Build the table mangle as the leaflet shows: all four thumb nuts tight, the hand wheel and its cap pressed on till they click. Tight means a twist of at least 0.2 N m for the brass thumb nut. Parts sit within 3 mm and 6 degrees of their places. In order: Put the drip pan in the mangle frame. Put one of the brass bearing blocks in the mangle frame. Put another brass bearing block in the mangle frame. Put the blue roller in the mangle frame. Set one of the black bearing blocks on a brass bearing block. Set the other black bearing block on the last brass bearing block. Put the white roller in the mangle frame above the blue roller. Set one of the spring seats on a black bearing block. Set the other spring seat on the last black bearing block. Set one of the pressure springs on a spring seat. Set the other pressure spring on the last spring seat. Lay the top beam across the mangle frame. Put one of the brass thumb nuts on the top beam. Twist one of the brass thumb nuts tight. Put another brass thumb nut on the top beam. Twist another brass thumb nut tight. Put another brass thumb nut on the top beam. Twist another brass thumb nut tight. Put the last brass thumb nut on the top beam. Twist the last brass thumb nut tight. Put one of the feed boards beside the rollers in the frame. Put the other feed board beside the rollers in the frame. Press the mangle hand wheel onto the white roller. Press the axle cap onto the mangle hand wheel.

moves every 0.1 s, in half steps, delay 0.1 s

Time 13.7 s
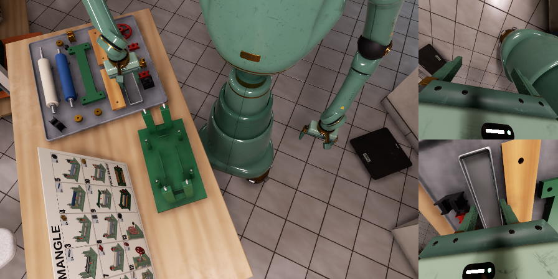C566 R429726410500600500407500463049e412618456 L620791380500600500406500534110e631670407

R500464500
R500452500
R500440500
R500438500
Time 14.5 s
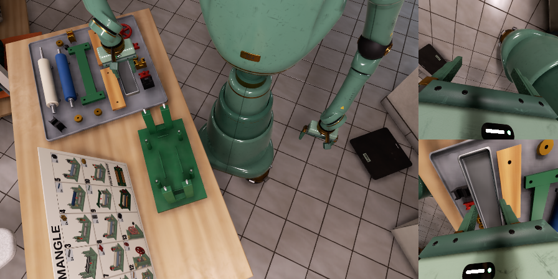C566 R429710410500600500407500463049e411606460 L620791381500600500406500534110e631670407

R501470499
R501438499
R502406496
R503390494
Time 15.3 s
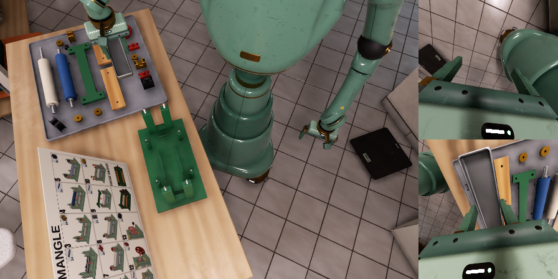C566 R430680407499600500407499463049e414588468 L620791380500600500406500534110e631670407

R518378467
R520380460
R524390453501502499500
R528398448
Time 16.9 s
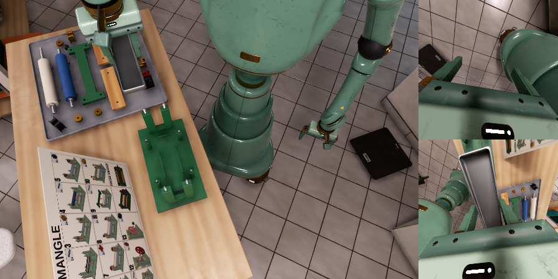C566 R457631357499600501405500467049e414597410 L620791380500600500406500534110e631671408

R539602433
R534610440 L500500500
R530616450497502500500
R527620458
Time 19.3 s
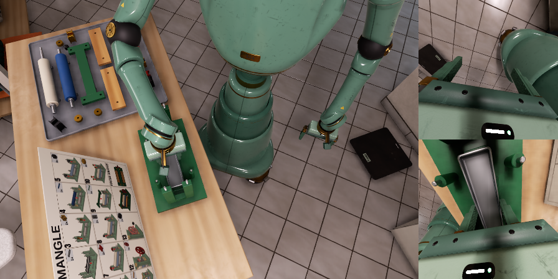C566 R471720331500600501404500470049e445651397 L620791380500600500406500534110e631670407

R501510501
R499508501
R499506501
R500506500
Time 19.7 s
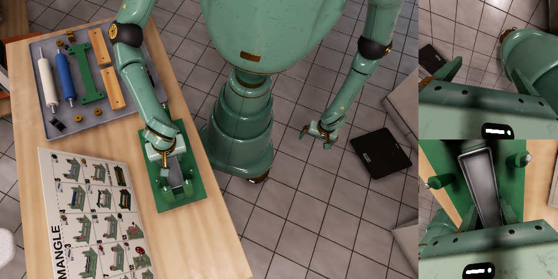C566 R471723331500600500405500470049e446652397 L620791380500600500406500534110e631670407

hold
R500502500
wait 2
R500502500500500500514
R500502500500500500507
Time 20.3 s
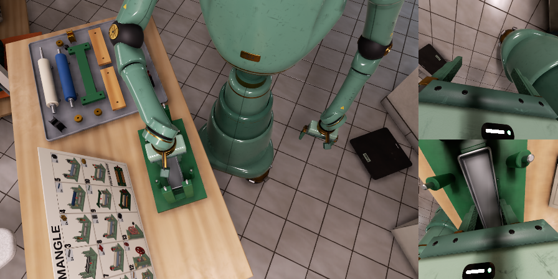C566 R471723331500600500405500470049e447652397 L620791381500600500406500534110e631670407

hold
R501500501
R501496501
R501488501
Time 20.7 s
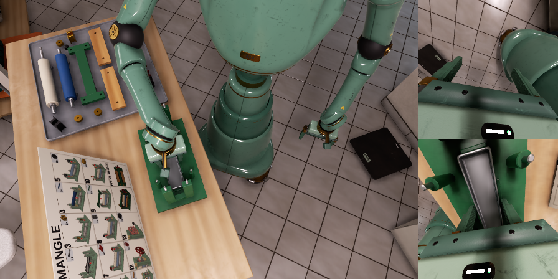C566 R471723331500600500405500470057e447652397 L620791380500600500406500534110e631670407

R500478500
R500470500
R497462500
R500452500
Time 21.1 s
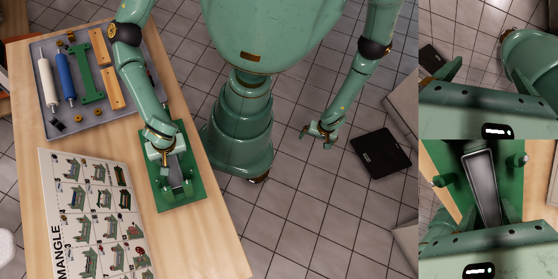C566 R472720331500600500405500470056e445651397 L620791380500600500406500534110e631670407

R492436500500502500500
R476416501501504499500
R461402512504512493496
R448396530507522487500
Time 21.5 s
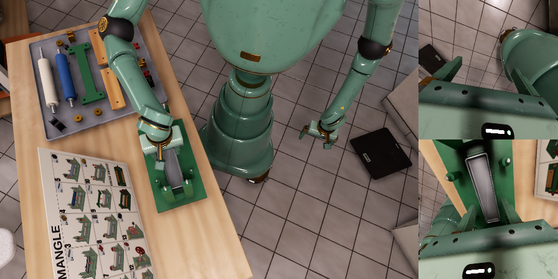C566 R470709331500600500404500471056e440646397 L620791380500600500406500534110e631670407

R439406555512534483500
R434424579516542479500
R435446597519546476500
R436464610522550477500
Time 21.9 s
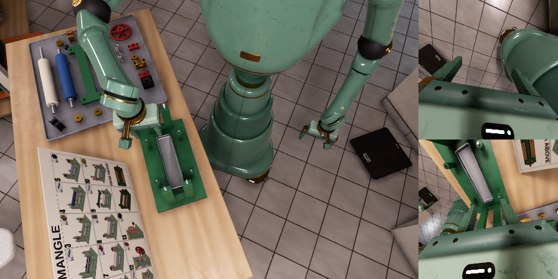C566 R458688342511599505401512493052e425636407 L620791380500600500406500534110e631670407

R440480617528550477500
R444492619530552477500
R448504623533552477500
R451512623535550478500
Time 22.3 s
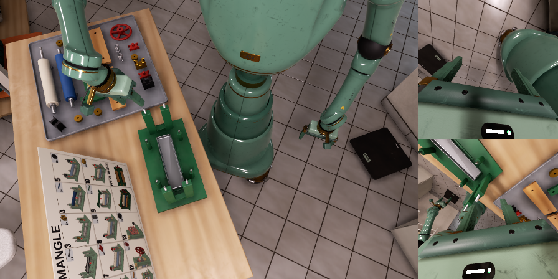C566 R447682362528595512406524526052e414626429 L620791381500600500406500534110e631670407

R455518625536548480500
R460526623537546481500
R463534623540544484500
R467540622540540484500
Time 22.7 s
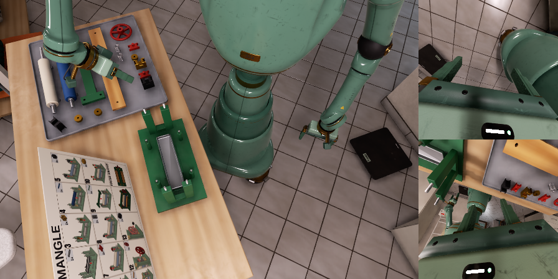C566 R437686391550584521429526566052e411616448 L620791381500600500406500534110e631670407

R473546619540536487500
R481554617539532488500
R491558607533528491500
R503560588527520494500
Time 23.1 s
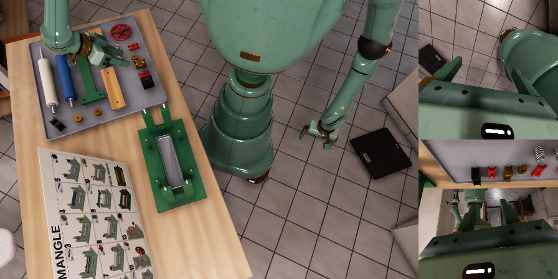C566 R432696416565571527452511587052e411612456 L620791381500600500406500534110e631670407

R512554565518512496500
R520546542
R516530520
R510514507
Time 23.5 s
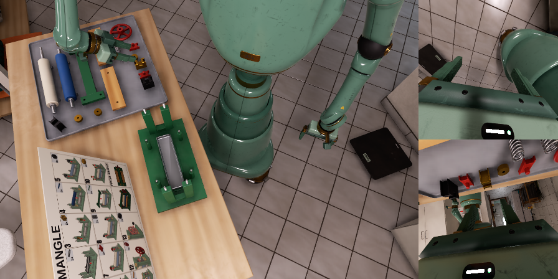C566 R434707430571564529462500593052e412616457 L620791381500600500406500534110e631670407

R501502501
hold
hold
hold
R500512500501500499481
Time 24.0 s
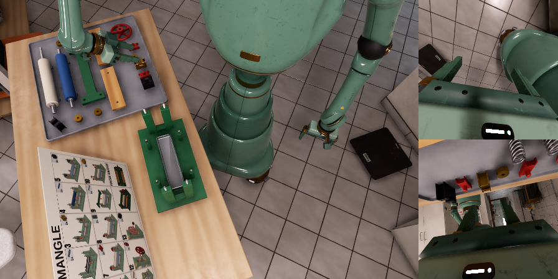C566 R436709431570565529462500592052e412616457 L620791381500600500406500534110e631670407

R501526501
R501542501
R501550501
R500550500500500500500
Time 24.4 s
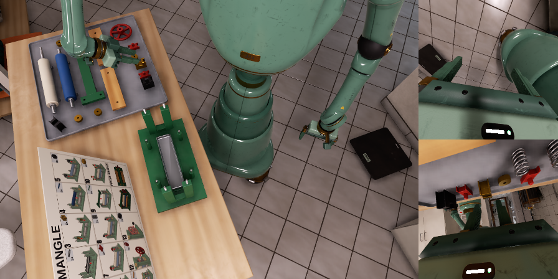C566 R436715431571564529462500593033e413621456 L620791381500600500406500534110e631670407

R500542500
R500530500
R500522500
hold
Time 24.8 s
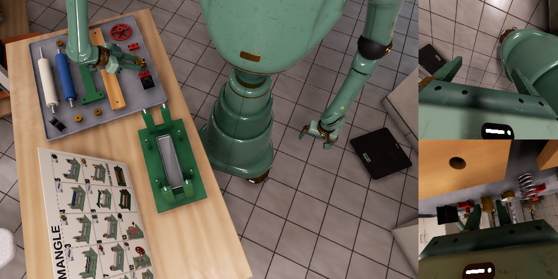C566 R436723432571564529462500593033e415629453 L620791381500600500406500534110e631670407

hold
hold
hold
hold
R500500500500500500467
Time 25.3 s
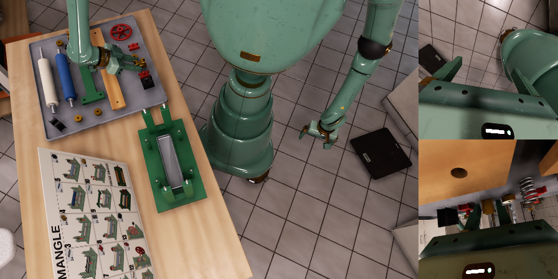C566 R436724432571564529462500593033e416630452 L620791381500600500406500534110e631670407

hold
hold
hold
R500494500
R500484500
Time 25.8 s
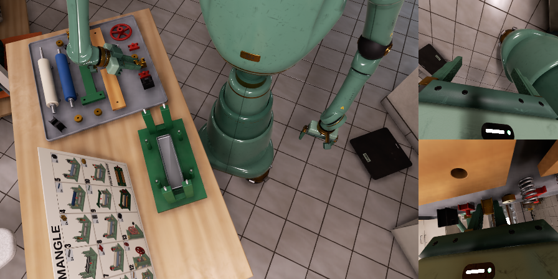C566 R436724432571564529462500593023e416630452 L620791381500600500406500534110e631670407

R500470500
R501458501
R500444500
R500434500
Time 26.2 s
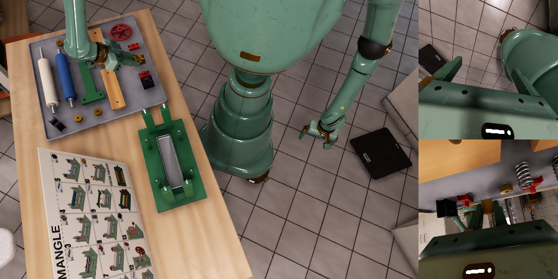C566 R436718432571564529462500592023e414625454 L620791381500600500406500534110e631670407

R500444500
R501470501
hold
hold
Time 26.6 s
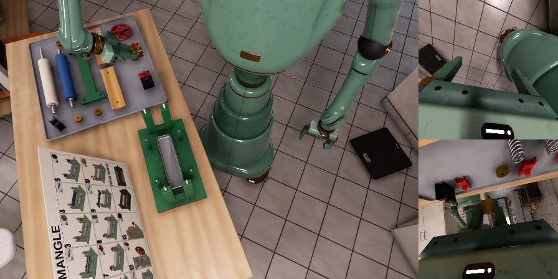C566 R436709432571564529462500593023e412616457 L620791381500600500406500534110e631670407

R500500500
R503490494
R508470485
R515452466489492503500
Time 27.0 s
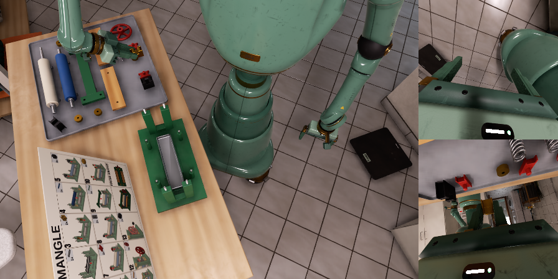C566 R436708431571564529462500593023e412616457 L620791381500600500406500534110e631670407

R524442441471478508500
R533438419456462511500
R540438402449452516500
R541442395447442517500
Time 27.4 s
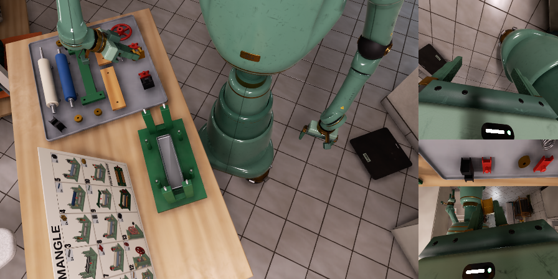C566 R440697420563573527448513585023e411609458 L620791381500600500406500534110e631670407

R541446392447436520500
R541448392448430524500
R541450389453424526500
R540452388458420529500
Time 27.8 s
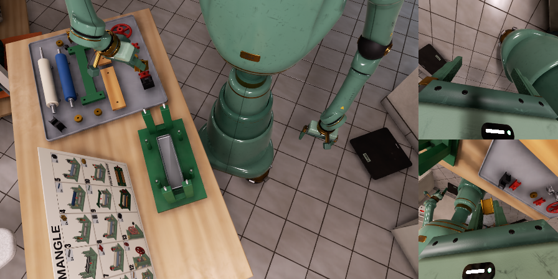C566 R448686398538590520414526544023e411612453 L620791380500600500406500534110e631670407

R540454388465416533500
R541454387471412536500
R540454385478410540500
R540454385486410543500
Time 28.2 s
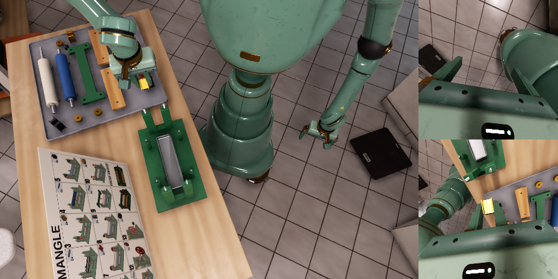C566 R457675371502600507404504473023e413625430 L620791380500600500406500534110e631670407

R543454385493410545500
R543454385501412548500e564448349
R541456387507416551500e572416358
R541456387514420553500e583400372
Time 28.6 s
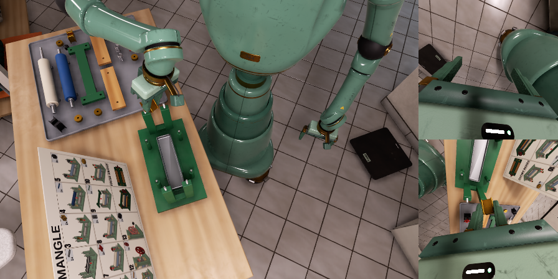C566 R465666347468594494443476422023e424622398 L620791380500600500406500534110e631670407

R543458385520424553500e602408387
R543460385525432553500e613428407
R544462387527438552500e621452424
R544468392527446549500e620472441
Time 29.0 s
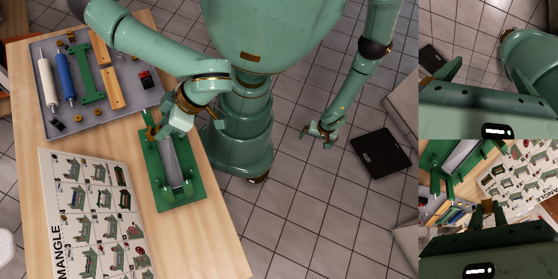C566 R474657322440578484499480402023e444604373 L620791380500600500406500534110e631670408

R538478403524456543500e607502459
R529492426518470530500
R520508451509486516500
R511514473
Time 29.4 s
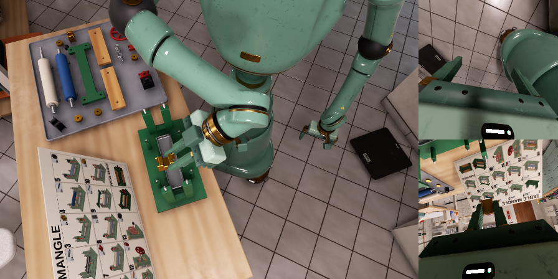C566 R481653304426564477529499404023e466603363 L620791380500600500406500534110e631670408

R502510490
hold
hold
hold
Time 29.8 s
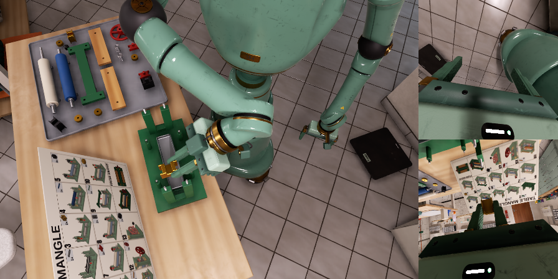C566 R482655302426563477530500405023e471606363 L620791380500600500406500534110e631670408

hold
R499502501 L500500500
R500508500e500504500 L500508500e499508499
R500522500e500512497 L500522503e497522500
R500538500e500524494 L500538503e496536498
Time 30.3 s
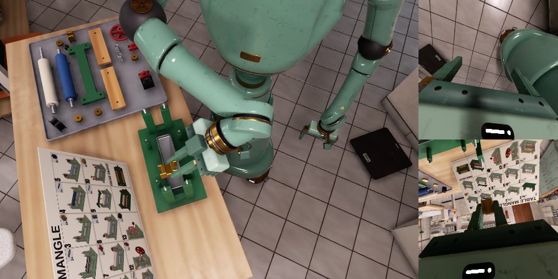C566 R482656302426563477529500404023e471607363 L620792380500600500406500534110e631671407

R500552500e499534493 L501550501e492546491
R500554500e499538493 L500552500e490548487
R500546500e499534493 L500546500e495544494
R501540501e497530491 L500542500e497542497
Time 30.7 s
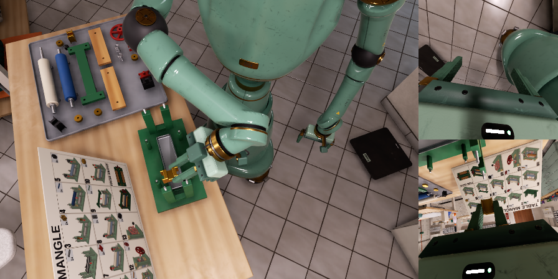C566 R482666301426563477529500404023e471614361 L620802381500600500406500534110e629680406

R501538501e497528491 L500540500e500540500
R501540501e497528491 L500542500e499542499
R500540500e497526491 L500542500e499542499
R499536501e497522491 L499538499e503540500
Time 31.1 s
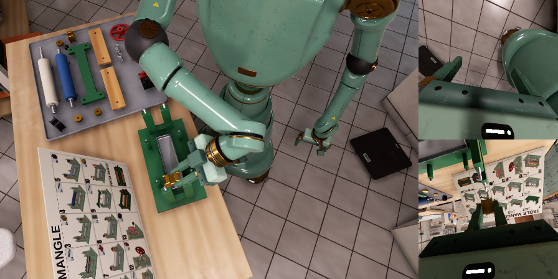C566 R482675301426563477529500404023e470620360 L620811381500600500406500534110e629688405

R499522501e497510491 L499526499e511534512
Re500498494 L500512500
hold
hold
